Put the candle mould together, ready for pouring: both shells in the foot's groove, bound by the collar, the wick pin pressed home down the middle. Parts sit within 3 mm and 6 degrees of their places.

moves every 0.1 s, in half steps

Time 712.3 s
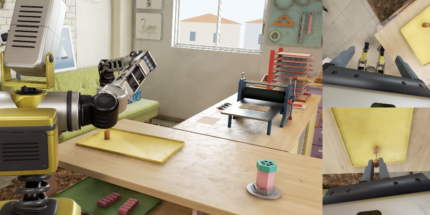C514 R441607645500600500470500405015e483540588 L377568599500600500598500520110e319537563

R500474500
R500474500
R500474500e502498498
R500478500
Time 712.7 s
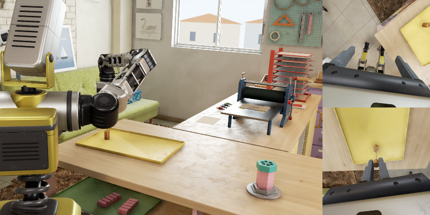C514 R441601645500600500470500405015e483539587 L377568599500600500598500520110e319537563

R502484502
R500490502
R498494500
R500496500
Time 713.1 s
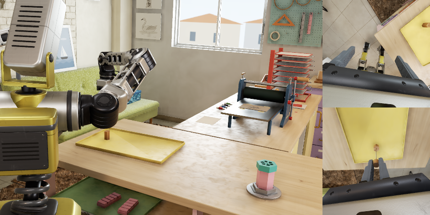C514 R441599645500600500470500405015e483538587 L377568599500600500598500520110e319537563

hold
R500500500
hold
R502500500
R508500502
R518498504
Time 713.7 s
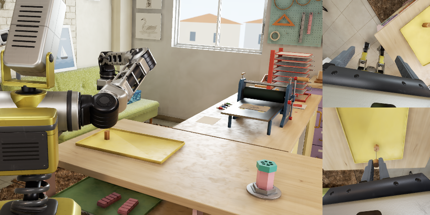C514 R441599645500600500470500405015e483538587 L377568599500600500598500520110e319537563

R533498507
R551498511
R570496515e533514491
R584496518
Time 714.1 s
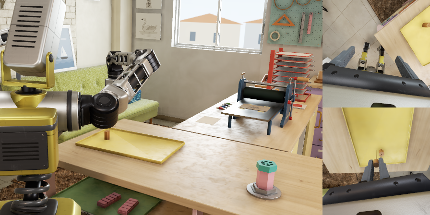C514 R452598648500600500470500405015e488539585 L377568599500600500598500520110e319537563

R591496515
R592496512500502500500
R591496505500504500500
R590496501500504498500
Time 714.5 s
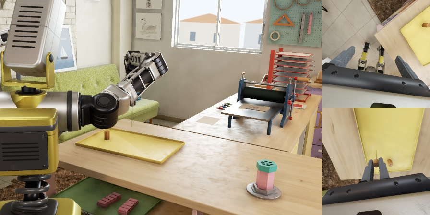C514 R469597650499600500469500405015e496542582 L377568599500600500598500520110e319537563

R591496495500504498500
R592494489500504500500e540514478
R591494485500504500500
R590494483498504500500
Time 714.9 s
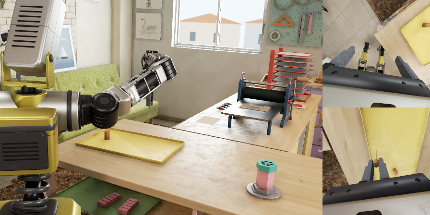C514 R492596648499600500466500406015e504544577 L377568599500600500598500520110e319537563

R589494478498504500500
R587494474500504498500
R586496470500504498500
R583494465500504500500
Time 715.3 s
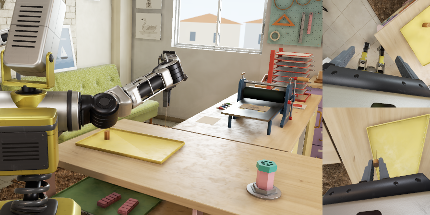C514 R511595643500600500463500407015e511546571 L377568599500600500598500520110e319537563

R582492460500504500500
R581492458500504500500
R578492453e532520464
R576492449498504500500
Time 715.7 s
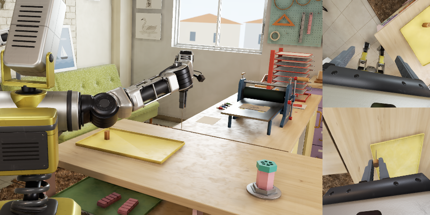C514 R528593633499600500461500408015e518549563 L377568599500600500598500520110e319537563

R573490446
R569490443500504498500
R568490441500506498500
R568490439
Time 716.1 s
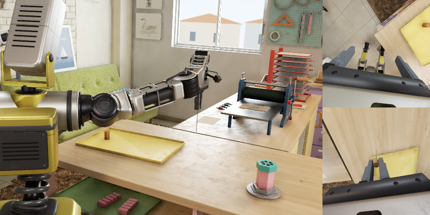C514 R544591621500600500457500410015e524554554 L377568599500600500598500520110e319537563

R566490439498504500500
R564488438498504500500
R561488433498504500500
R555490434500504500500
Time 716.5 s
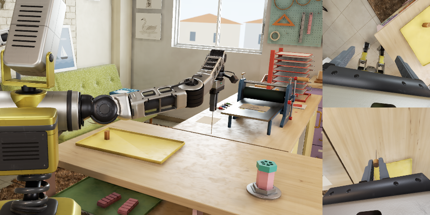C514 R558589607499600500455500411015e528559547 L377568599500600500598500520110e319537563

R540492449
R524494466498502498500e505506485
R518494475e503492484
R518494475e504490482
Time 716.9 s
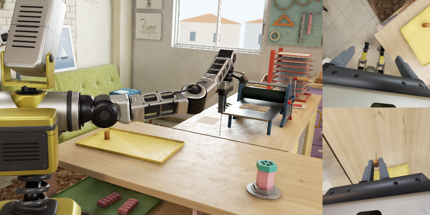C514 R564587599500600500454500411015e529562543 L377568599500600500598500520110e319537563

R518496473500502500500e504494482
R516498475e504496482
R517496469500502500500e505496478
R521494461e504488470
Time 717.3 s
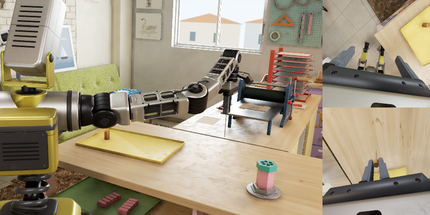C514 R568587594500600500453500412015e530561539 L377568599500600500598500520110e319537563

R522494456500502500500e504478464
R523494450498502500500e501468459
R528492435498504500500e497458448
R535490422500504500500e492452441
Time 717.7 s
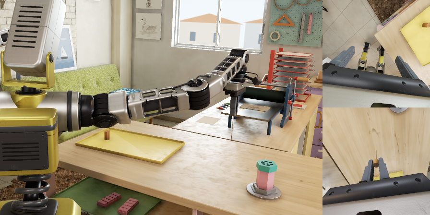C514 R573585581500600499451499413015e530555530 L377568599500600500598500520110e319537563

R537488414e488452442
R533488415500502500500e488462450
R533488415
R533490415
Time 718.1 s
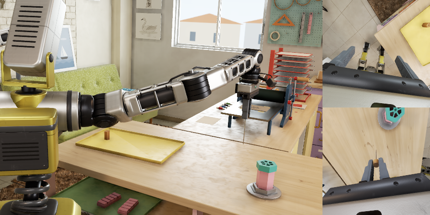C514 R580583565500600500450500414015e528547518 L377568599500600500598500520110e319537563

R533492415
R533492415
R531494415
R530498417
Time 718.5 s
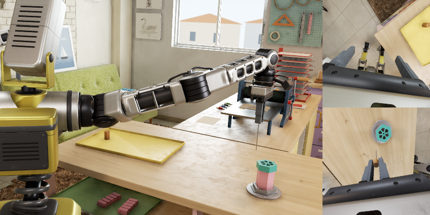C514 R588581544500600500450500414015e527546512 L377568599500600500598500520110e319537563

R525502430
R519506449
R511508470
R506508483
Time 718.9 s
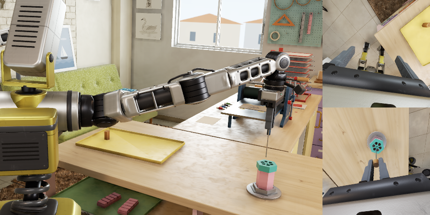C514 R592583532500600500450500414015e526547510 L377568599500600500598500520110e319537563

R504508491
R503508495
R500506498
R500502500
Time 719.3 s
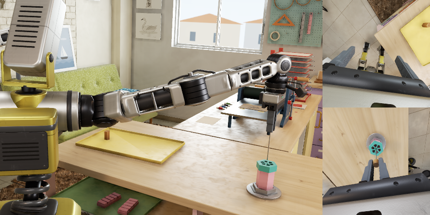C514 R593584531500600500450500414015e526548509 L377568599500600500598500520110e319537563

hold
hold
hold
R500504498502500500500
R500508498
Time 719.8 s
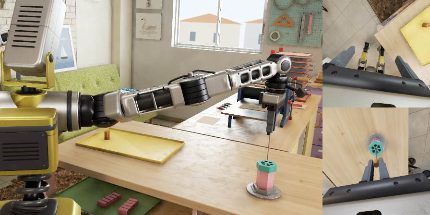C514 R593584531500600500450500414015e527548509 L377568599500600500598500520110e319537563

R502510498502500500500
R500510500
R500510500
R500508498
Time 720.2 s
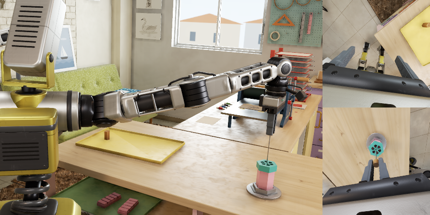C514 R593587531500600501450501414015e527549508 L377568599500600500598500520110e319537563

R500508500
R500508500
R500510500
R502510500
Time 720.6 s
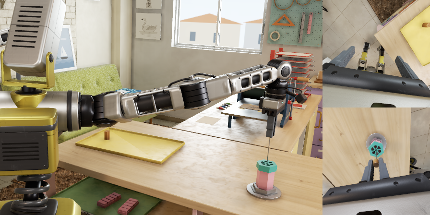C514 R593588531500600501450501414015e527550507 L377568599500600500598500520110e319537563

R500510498
R500510500
R500510500
R500510500
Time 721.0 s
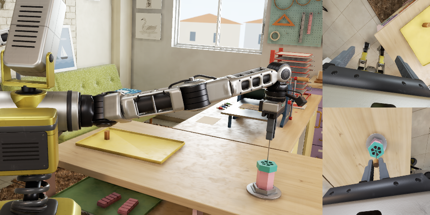C514 R593591531500600501450501414015e527551507 L377568599500600500598500520110e319537563

R500512500
R500512500
R500512500
R500510500
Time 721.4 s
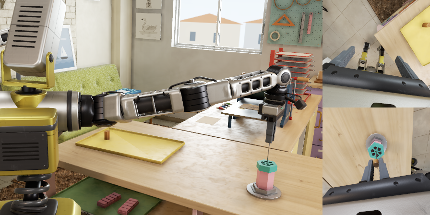C514 R593593530500600501450501414015e527552505 L377568599500600500598500520110e319537563

R500510500
R500512500
R500512500
R500512500
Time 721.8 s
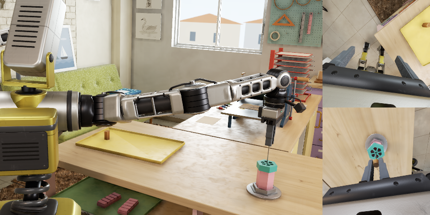C514 R593596530500600501450501414015e527554505 L377568599500600500598500520110e319537563

R500512500
R500510500
R500510500
R500512500
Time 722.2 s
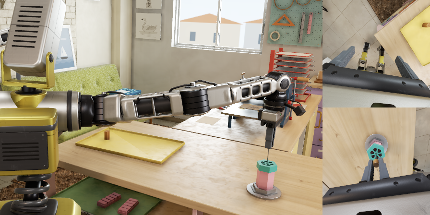C514 R593598530500600501450501414015e527555504 L377568599500600500598500520110e319537563

R500512500
R500510500
R500510500
R500512500
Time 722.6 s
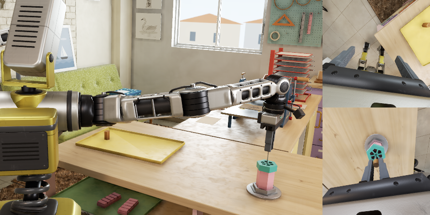C514 R593601530500600501450501414015e527556503 L377568599500600500598500520110e319537563

R500512500
R500512500
R498512500
R500512500
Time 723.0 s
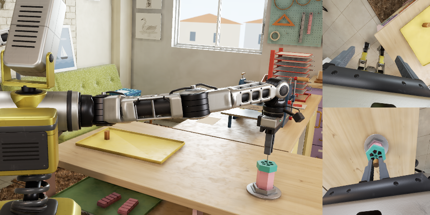C514 R593603530500600501450501414015e527557502 L377568599500600500598500520110e319537563

R500510500
R500510500e502512498
R500510500
R500512500
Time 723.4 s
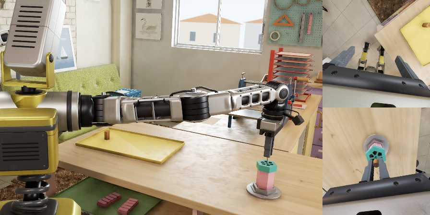C514 R593606530500600501450501414015e527559502 L377568599500600500598500520110e319537563

R500512500
R500510500
R500510500
R500510500
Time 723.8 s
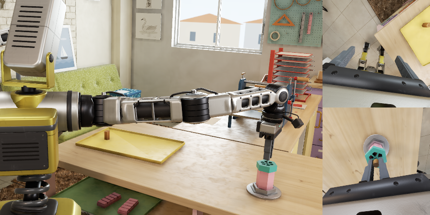C514 R593608530500600501450501414015e527560502 L377568599500600500598500520110e319537563

R500508500
R500506500
R500506500
R500508500
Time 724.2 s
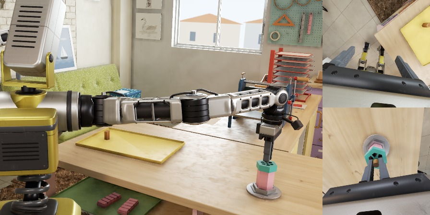C514 R593610530500600501450501414015e527560501 L377568599500600500598500520110e319537563

hold
R500508500
R500508500
R500500500
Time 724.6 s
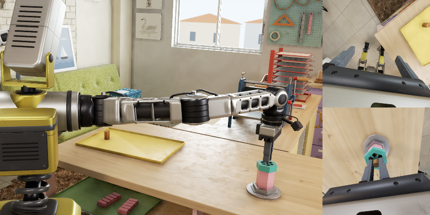C514 R593610530500600501449501414015e527560501 L377568599500600500598500520110e319537563

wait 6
R500500500
R500502500
hold
R500504500
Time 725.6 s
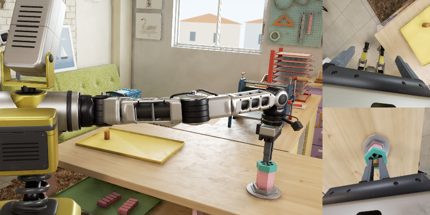C514 R593610530500600501450501414015e527560501 L377568599500600500598500520110e319537563

R500506500
hold
R502508500500500502500
R502510500
hold
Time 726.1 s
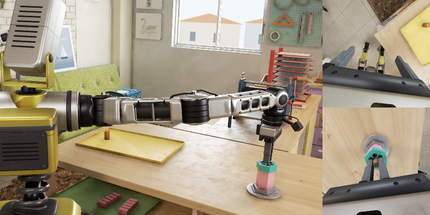C514 R593611530499600501450501414015e527561502 L377568599500600500598500520110e319537563

R500510500
hold
R500508500
R500508500
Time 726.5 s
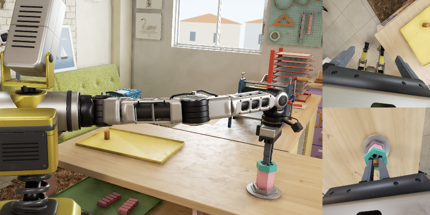C514 R593611530500600501450501414015e527561501 L377568599500600500598500520110e319537563

R500508500
R500510500
hold
R500512500
hold
R500514500
hold
R502516500
